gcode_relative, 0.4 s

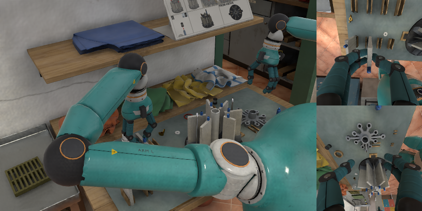R 428 -251 189, 0 26 -97, -100 0 0, 69, tips 0 -44 146, 12 42 147, -12 43 146. L 373 296 210, 0 0 -100, 1 -100 0, 4, tips 0 12 145, 12 -10 146, -12 -9 146. Base. Camera -257 574 753, 74 -41 -53, -51 -86 -6

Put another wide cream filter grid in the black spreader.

T1 G91 G1 X0.0 Y0.0 Z0.0 A0.0 B0.0 C0.0 S69.6
T2 G91 G1 X21.0 Y-40.6 Z67.0 A0.0 B0.0 C3.7 S0.0
